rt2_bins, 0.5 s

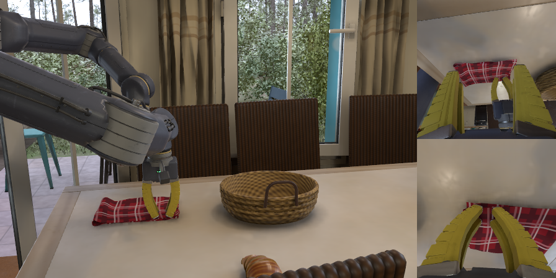R 497 112 779, 0 0 -100, -100 0 0, 17. L 440 282 872, 0 -37 -93, 100 3 -1, 100. Camera 503 -939 1225, 11 97 -22, 99 -12 -2

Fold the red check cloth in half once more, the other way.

0 129 127 137 128 128 128 221 128 128 128 128 128 128 24
